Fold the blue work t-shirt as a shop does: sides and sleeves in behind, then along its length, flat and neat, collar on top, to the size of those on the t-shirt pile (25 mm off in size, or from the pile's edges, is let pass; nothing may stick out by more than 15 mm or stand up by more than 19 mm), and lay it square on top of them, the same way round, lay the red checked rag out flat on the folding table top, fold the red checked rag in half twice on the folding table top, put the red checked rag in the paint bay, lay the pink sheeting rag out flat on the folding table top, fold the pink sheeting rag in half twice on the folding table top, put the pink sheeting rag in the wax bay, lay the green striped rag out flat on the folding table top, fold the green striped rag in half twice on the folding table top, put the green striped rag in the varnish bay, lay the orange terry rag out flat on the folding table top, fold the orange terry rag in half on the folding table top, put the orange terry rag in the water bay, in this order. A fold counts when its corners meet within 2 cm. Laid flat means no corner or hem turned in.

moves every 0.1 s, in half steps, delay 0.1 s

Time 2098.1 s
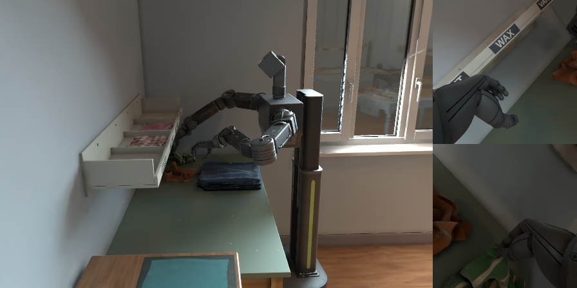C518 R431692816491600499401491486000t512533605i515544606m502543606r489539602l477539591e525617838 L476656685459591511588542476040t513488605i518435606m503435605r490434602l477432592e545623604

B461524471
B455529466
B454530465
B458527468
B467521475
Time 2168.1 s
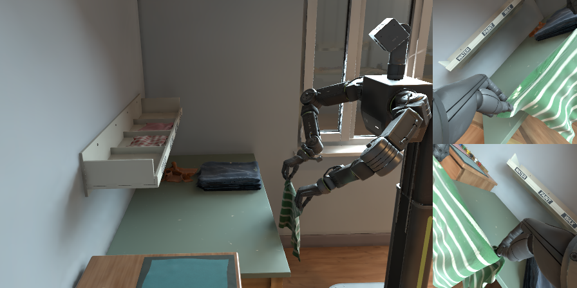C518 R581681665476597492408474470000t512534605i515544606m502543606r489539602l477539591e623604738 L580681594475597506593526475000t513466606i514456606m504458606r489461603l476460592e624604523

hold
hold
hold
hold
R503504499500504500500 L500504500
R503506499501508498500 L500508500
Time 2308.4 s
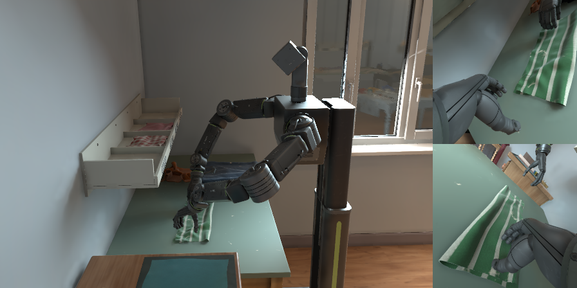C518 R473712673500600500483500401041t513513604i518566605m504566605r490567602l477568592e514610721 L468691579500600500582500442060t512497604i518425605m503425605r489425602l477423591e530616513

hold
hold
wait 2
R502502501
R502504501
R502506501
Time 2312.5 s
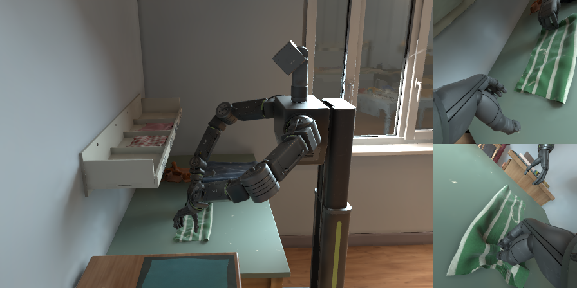C518 R473713669500600500483500401000t510528605i518541605m503541606r489538602l477540592e513611718 L468691579500600500582500442060t512497604i518425605m503425605r489425602l477423591e530616513

Ri498485493
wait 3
R503502499
R501500498t505527489i498486493
R501496498t505526490i498486494
R501490498t504525490e503498504
R503484499i499487494m501493496e507494510
R503480499t505524491e505494509
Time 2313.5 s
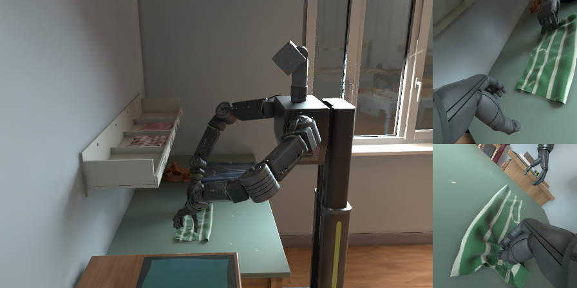C518 R472712669500600500483500401000t510528605i517541605m503541606r489539603l477540592e513610718 L468691579500600500582500442060t512497604i518425605m503425605r489425602l477423591e530616513

R504480497e505492509
R504480495e502492505
R503480495t504523492e502492505
R500480496e499490502
R501482494e501494503
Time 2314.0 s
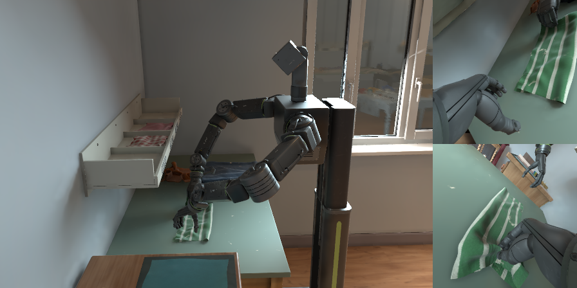C518 R473708668500600500483500401000t510529605i517541605m505542607r489539603l477540592e514608720 L468691579500600500582500442060t512497604i518425605m503425605r489425602l477423591e530616513

R501484494e501496503
R503488495
R502490496
hold
hold
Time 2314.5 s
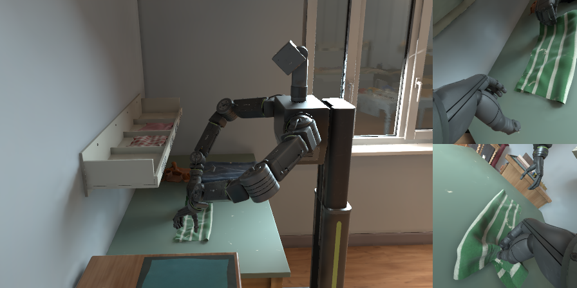C518 R473706667500600500483500401000t510529605i517541605m505542607r489539603l477540592e514607721 L468691579500600500582500442060t512497604i518425605m503425605r489425602l477423591e530616513

hold
hold
R503496499
R502490496
R502484492
R501476487500498500500
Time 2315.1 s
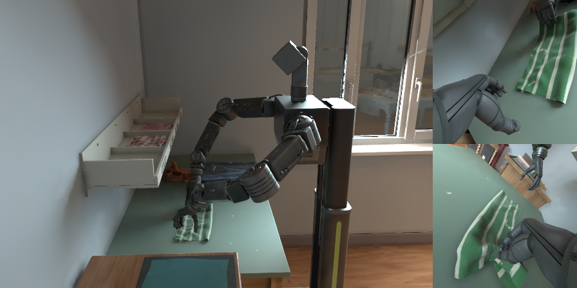C518 R472704667500600500483500401000t510529605i517541605m505542607r489539603l477540592e514606721 L468691579500600500582500442060t512497604i518425605m503425605r489425602l477423591e530616513

R502472481
R502466477500496500500
R501468470
R500466467500496500500
R500470462500496500500
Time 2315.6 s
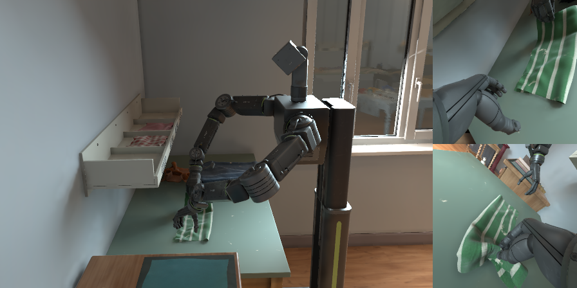C518 R472697661500600500485500401000t510529605i517541605m505542607r489539603l477540592e512600719 L468691579500600500582500442060t512497604i518425605m503425605r489425602l477423591e530616513

R498472462500494500500
R499474460500494500500
R500478458500492500500
R500484458
R501488456500494500500
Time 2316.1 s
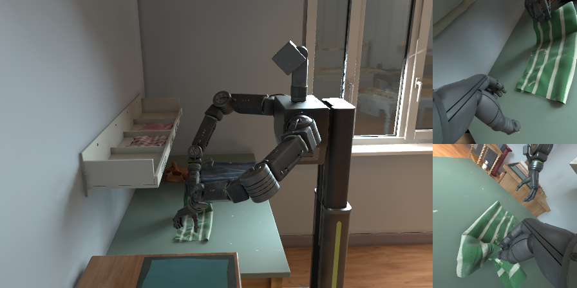C518 R472693653500600501489501401000t510529605i517541605m505542607r489539603l477540592e508596713 L468691579500600500582500442060t512497604i518425605m503425605r489425602l477423591e530616513

R499494455500494500500
R499496455500494500500
R499498455500494500500
R499498455499494502500
R501500454499494502500
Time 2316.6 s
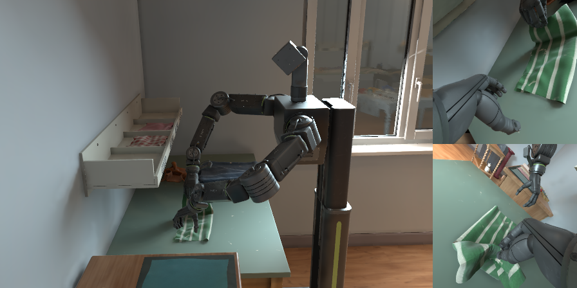C518 R471693644500600501493501400000t510529605i517541605m505542607r489539603l477540592e505596706 L468691579500600500582500442060t512497604i518425605m503425605r489425602l477423591e530616513

R501502456499494502500
R501504456
R500508458500494500500
R500512458500494500500
R499518460500494500500
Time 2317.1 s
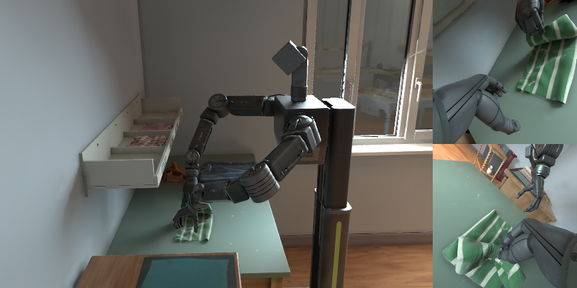C518 R471695634500600501498501400000t510529605i517541605m505542607r489539603l477540592e502598699 L468691579500600500582500442060t512497604i518425605m503425605r489425602l477423591e530616513

R499520460499494502500
R499520460499494502500
R501522461
R500524462500496500500
R502524468500496500500
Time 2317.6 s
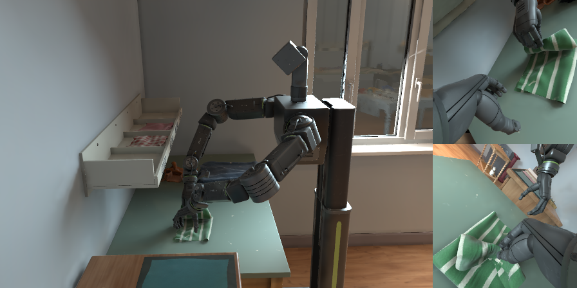C518 R470700626500600501502501400000t510529605i517541605m505542607r489539603l477540592e501604691 L468691579500600500582500442060t512497604i518425605m503425605r489425602l477423591e530616513

R501520474e499534478
R500516480499496502500e501536487
R501514487
hold
hold
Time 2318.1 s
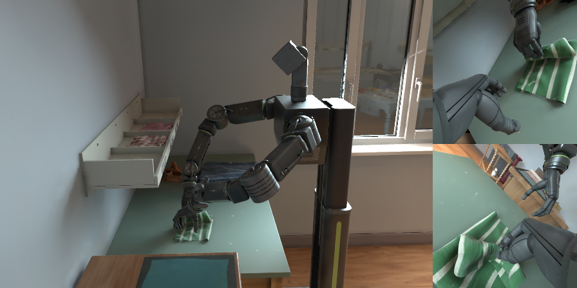C518 R470703622500600501504501400000t510529605i517541605m505542607r489539603l477540592e501609688 L468691579500600500582500442060t512497604i518425605m503425605r489425602l477423591e530616513

R502500501
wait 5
R503498504
hold
hold
hold
R501498498
R502498496
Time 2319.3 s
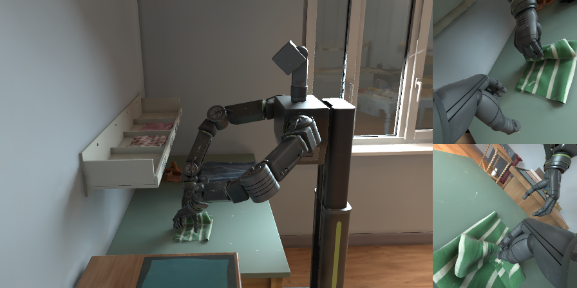C518 R470703622499600501504501400000t510529605i517541605m505542607r489539603l477540592e501609688 L468691579500600500582500442060t512497604i518425605m503425605r489425602l477423591e530616513

R502498490e502512496
R502498486
R502500481499500497500
R501502478
R502506477e503518484
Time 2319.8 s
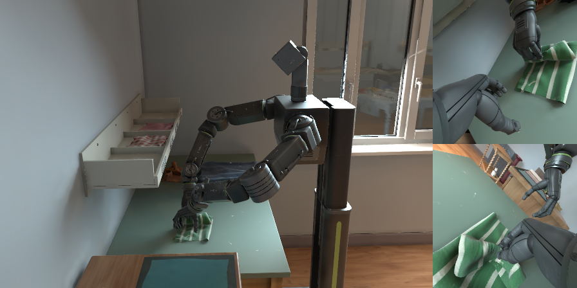C518 R470703619500600501504500400000t510529605i517541605m505542607r489539603l477540592e501611686 L468691579500600500582500442060t512497604i518425605m503425605r489425602l477423591e530616513

R503508475e502522481
R504512478e505526485
R502516481e504528482
R502518486499500502500e506530487
R502516490e506528492
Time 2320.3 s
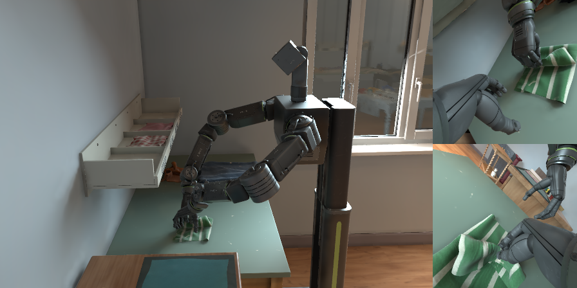C518 R470706614501600500504500400000t510529605i517541605m505542607r489539603l477540592e502615683 L468691579500600500582500442060t512497604i518425605m503425605r489425602l477423591e530616513

R503514495
R503510499
hold
R504502502
hold
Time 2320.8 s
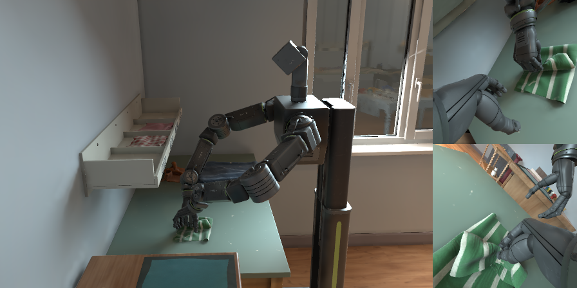C518 R470708613500600500504500400000t510529605i517541605m505542607r489539603l477540592e503618682 L468691579500600500582500442060t512497604i518425605m503425605r489425602l477423591e530616513

hold
Rt504520493i500490496m499494497r500501500l499501500
Rt503509496i501501499m499503498r499509501l498509501
Rt502496499i500512501m499512500r499516500l498519501
Rt502491500i499513500m500514500r499517499l500517500
Rt502488500i498516499m500512499r501512499l501510499
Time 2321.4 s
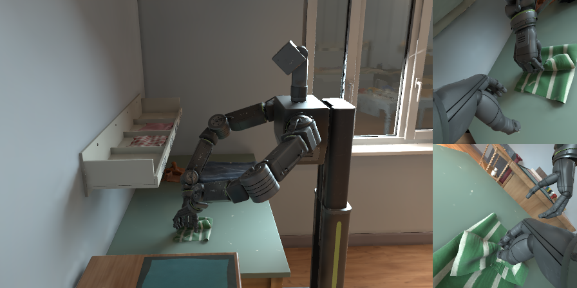C518 R470708613500600500504500400011t512527604i518550606m504551606r488553603l475555593e503618682 L468691579500600500582500442060t512497604i518425605m503425605r489425602l477423591e530616513

Rt500492500i499509499m500508499l501505499
Rt500497500m500504499r501503500l501503499
hold
hold
hold
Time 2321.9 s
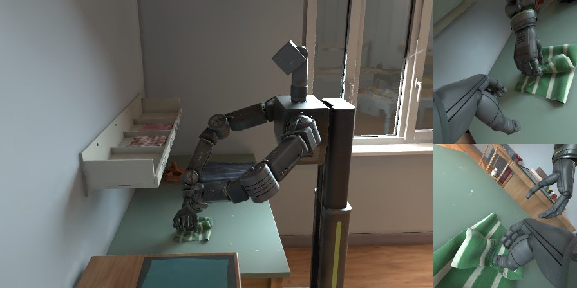C518 R470708613500600500504500400027t513519605i517559605m504559605r489559602l477561591e503618682 L468691579500600500582500442060t512497604i518425605m503425605r489425602l477423591e530616513

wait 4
R503494499
R502488496
R503480495
R504472495
R504464497e496482509
R500458500e496478514
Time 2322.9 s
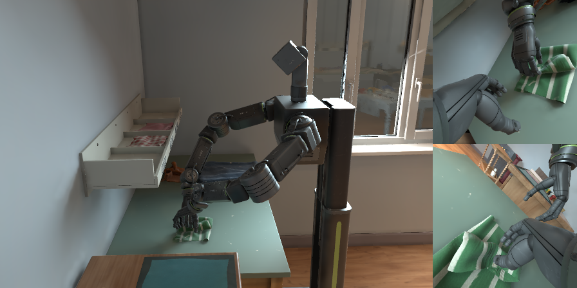C518 R471704612500600500504500400027t513519605i517559605m504559605r489559602l477561591e502615683 L468691579500600500582500442060t512497604i518425605m503425605r489425602l477423591e530616513

R500454504500502500500e495472515
R503454508500506500500e494464517
R505458518500510500500e498464528
R505464527500514500500e500466533
R507470532500516500500e500470533
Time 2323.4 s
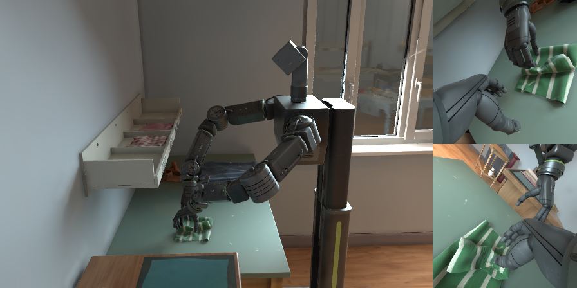C518 R471695615500600500498500400027t513519605i517559605m504559605r489559602l477561591e501608688 L468691579500600500582500442060t512497604i518425605m503425605r489425602l477423591e530616513

R507478532501516498500e501472527
R508484526500514500500
R504490520500510500500
R506494511500506500500
hold
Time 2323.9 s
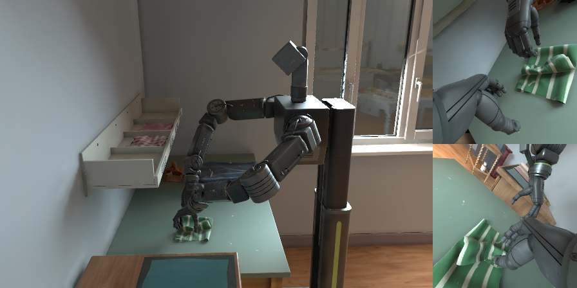C518 R471693619500600500490500401027t513519605i517559605m504559605r489559602l477561591e501602692 L468691579500600500582500442060t512497604i518425605m503425605r489425602l477423591e530616513

R503498504
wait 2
R502498505500502500500 L503498504498504499500t500505500i500494500m500494500r500494500l500496498
R503496512 L504498506498508499500t500510500i500490500m500490500r500489500l500492497
R505494522500504500500 L507496510498514499500
R506492529500506500500 L509496513498520499500
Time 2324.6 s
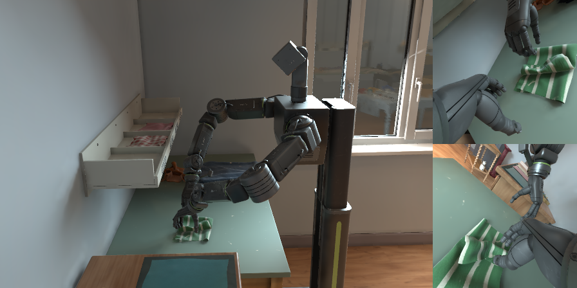C518 R472693620500600501489501401027t513519605i517559605m504559605r489559602l477561591e501601693 L468691579500600499580499440074t512504605i518417606m503418605r489417602l477418589e530616513

R507490536500508500500 L509494519498526499500i500499500
R508490544500510500500 L511494523497530496500
R508490548500512500500 L511494527497534496500
R510490549500512500500 L512496530497536496500e470480521
R508490550500510500500 L513496533497536496500e468482525
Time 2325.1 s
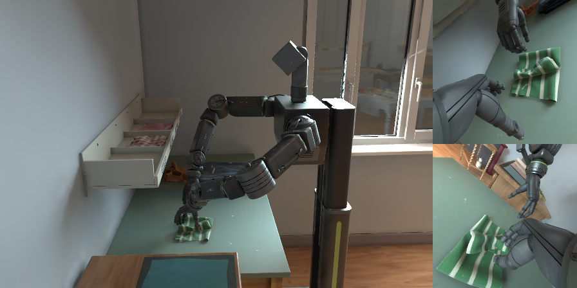C518 R472691628500600500482500402027t513519605i517559605m504559605r489559602l477561591e503596699 L469691583502600497567497426080t512507604i518414605m503415605r489414602l477415587e526613515

R508490550500510500500 L514498535497534496500
R507494552500510500500 L515498538497534496500
R507494552500510500500 L515498538497534496500
R507494547500508500500 L515500540497536496500
R507496545501508498500 L515502543498536495500
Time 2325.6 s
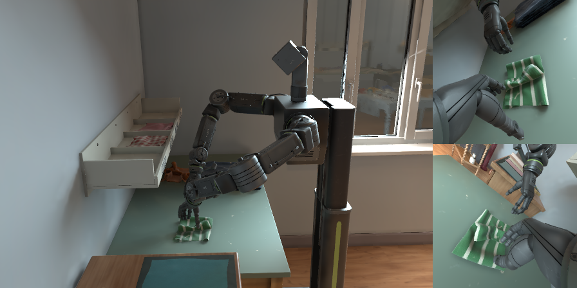C518 R473689639500600500475500403027t513519605i517559605m504559605r489559602l477561591e505593706 L472691591503600495546494411080t512507604i518414605m503415605r489414602l477415587e521611520

R507494545500508500500 L515504544498536495500
R507494545500508500500 L517506548496534494500
R507494545500508500500 L516506551496534494500
R507494547500508500500 L514508555498534495500
R508496554500508500500 L511510561498534495500
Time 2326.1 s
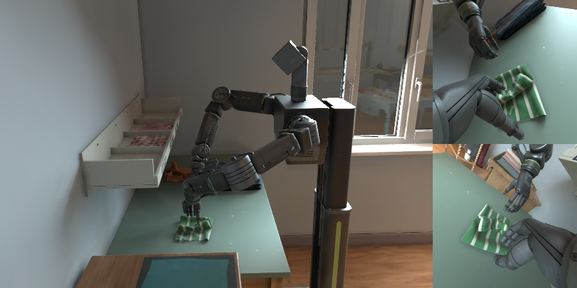C518 R475689648500600500469500405027t513519605i517559605m504559605r489559602l477561591e509591713 L475692600506599491522490403080t512507604i518414605m503415605r489414602l477415587e515614528

R507496561500510500500 L510510564497534496500e467518562
R508498568501510498500 L512512569497534496500e465516570
R509500570501512498500 L510514573497532496500
R511504571502510501500 L511522571496526498500
R509506566502508501500 L507530565498522499500
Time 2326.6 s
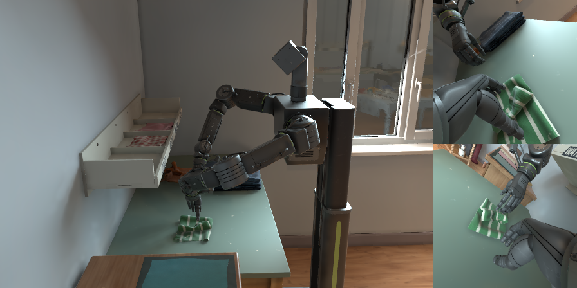C518 R476688663500600500462500408027t513519605i517559605m504559605r489559602l477561591e515591724 L477695616506599488496488401080t512507604i518414605m503415605r489414602l477415587e508618542

R508512550500506500500 L507540547
R505516531 L503546526
R505516513 L502542510
R503510504 L502534501
R503506499
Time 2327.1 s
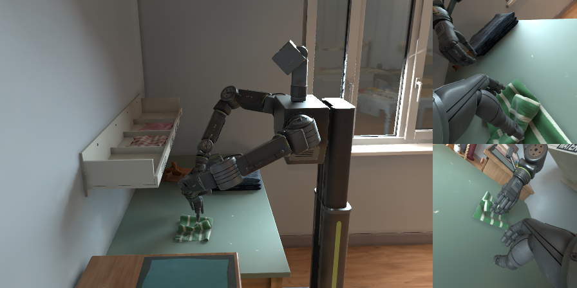C518 R477691670501600500459500409027t513519605i517559605m504559605r489559602l477561591e519594729 L477704622506599487490488401080t512507604i518414605m503415605r489414602l477415587e507624550

hold
hold
L503500499
hold
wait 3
R502498496
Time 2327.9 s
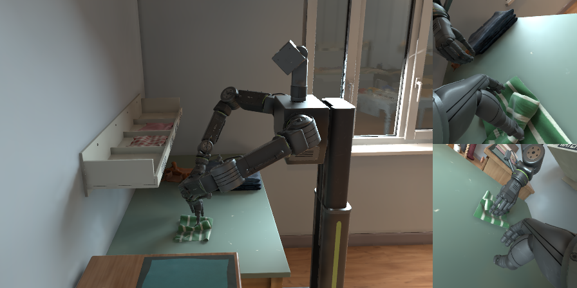C518 R476692670500600500459500409027t513519605i517559605m504559605r489559602l477561591e519594729 L477705622506599487490488401080t512507604i518414605m503415605r489414602l477415587e508625550

hold
R502498496
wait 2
L503500499496500500500
L502504496493502501500
L503508495488502501500
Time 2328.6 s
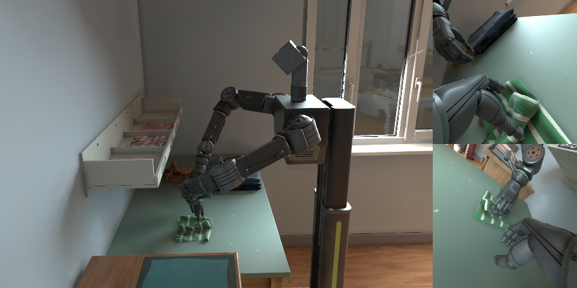C518 R476692669500600500459500409027t513519605i517559605m504559605r489559602l477561591e519594728 L477706622506599484490485402080t512507604i518414605m503415605r489414602l477415587e507625551

L502510492486502502500
L500510485488500501500
L501510478493500501500e497496501
L500506476e498494495
L499504473e501496489
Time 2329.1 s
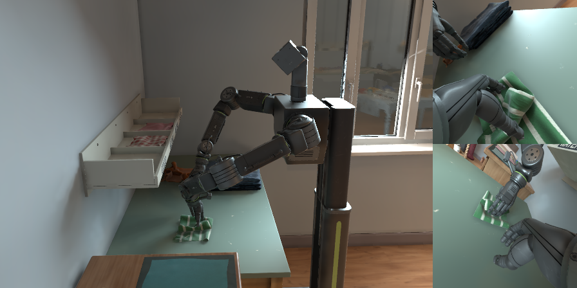C518 R476692669500600500459500409027t513519605i517559605m504559605r489559602l477561591e519594728 L477708619505598478489479403080t512507604i518414605m503415605r489414602l477415587e507624552

L499502473
L500500471
L500500471
L500500471
L498500471
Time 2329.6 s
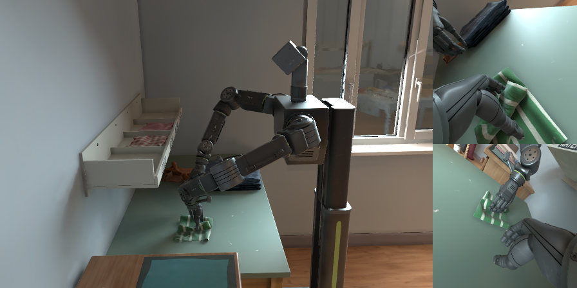C518 R476692669500600500459500409027t513519605i517559605m504559605r489559602l477561591e519594728 L476708612505598479489479403080t512507604i518414605m503415605r489414602l477415587e508623548

L500498471
L500498471
L500498471
L500498471
L498496471
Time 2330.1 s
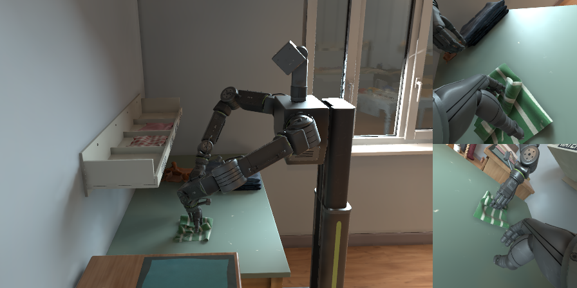C518 R476692669500600500459500409027t513519605i517559605m504559605r489559602l477561591e519594728 L476708607505598479489479403080t512507604i518414605m503415605r489414602l477415587e509623544

L500496471
L500496471
L501498474
L501498478
L501498483
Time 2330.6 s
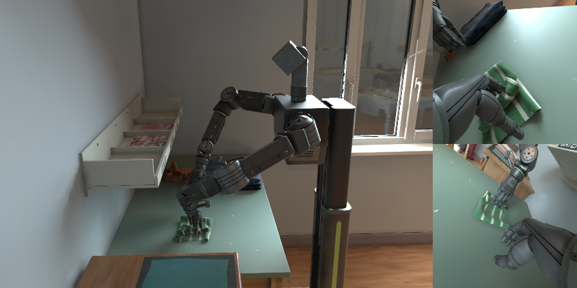C518 R476692669500600500459500409027t513519605i517559605m504559605r489559602l477561591e519594728 L476708601505598479489479403080t512507604i518414605m503415605r489414602l477415587e511623540

L500500487
L502500492
hold
hold
Lm501499501
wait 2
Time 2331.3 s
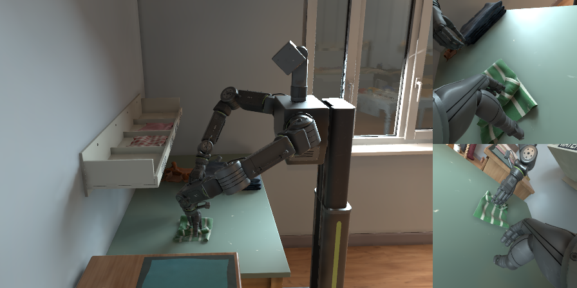C518 R476692669500600500459500409027t513519605i517559605m504559605r489559602l477561591e519594728 L476708600505598479489479403081t512507604i518414605m504414606r489414602l477415587e511623539

hold
Li500501499
hold
L501498498
L500500496i500499500
L500500491
L501500487
